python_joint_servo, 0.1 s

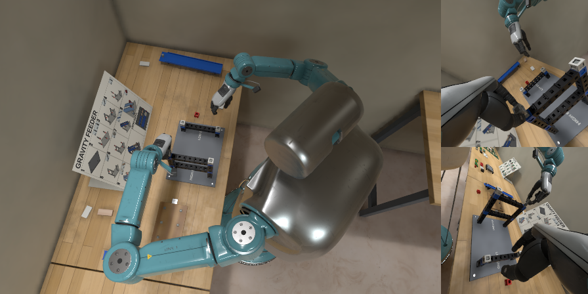R joints 39 43 -42 112 73 -73 -27, 411 -139 210, 0 0 -100, 25 97 0, 21, tips 15 22 125, 15 73 125, 6 43 74. L joints 80 55 -88 114 81 -46 -4, 439 143 247, 1 -3 -100, -47 88 -3, 7, tips 16 -31 124, 16 -61 125, 6 -45 62. Torso joints 383. Base. Camera 90 343 1282, 19 -31 -93, -78 -63 5
right.servo_j([0.689, 0.742, -0.736, 1.960, 1.271, -1.279, -0.477])
right.gripper.move(0.021)
right.move_thumb(0.015, 0.022, 0.125)
right.move_index(0.015, 0.073, 0.125)
right.move_middle(0.006, 0.043, 0.074)
left.servo_j([1.391, 0.958, -1.542, 1.984, 1.416, -0.796, -0.071])
left.gripper.move(0.007)
left.move_thumb(0.016, -0.031, 0.124)
left.move_index(0.016, -0.061, 0.125)
left.move_middle(0.006, -0.045, 0.062)
torso.move(0.383)
base.move(0.000, 0.000, 0.000)

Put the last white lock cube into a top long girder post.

right.gripper.move(0.022)
right.move_thumb(0.016, 0.022, 0.125)
left.servo_j([1.383, 0.956, -1.545, 1.983, 1.407, -0.789, -0.069])
left.gripper.move(0.000)
left.move_thumb(0.016, -0.039, 0.122)
left.move_index(0.016, -0.055, 0.123)
